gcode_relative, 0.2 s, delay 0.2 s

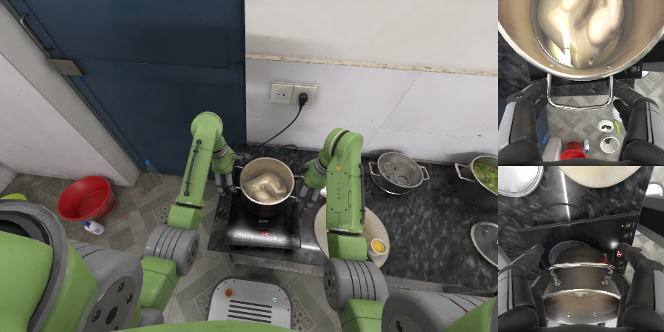R 460 -132 953, 1 20 -98, -100 5 1, 111, tips 19 -64 147, 18 63 147, -18 43 149, -18 -44 149. L 476 116 951, -2 -20 -98, -100 7 0, 77, tips 19 46 148, 18 -47 149, -18 -63 147, -18 63 147. Base. Camera 105 9 1596, 55 7 -83, 12 -99 0

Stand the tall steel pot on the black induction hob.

T1 G91 G1 X6.9 Y0.5 Z-3.1 A0.0 B0.0 C0.0 S111.0
T2 G91 G1 X7.3 Y0.0 Z-3.2 A0.0 B0.0 C0.0 S61.8
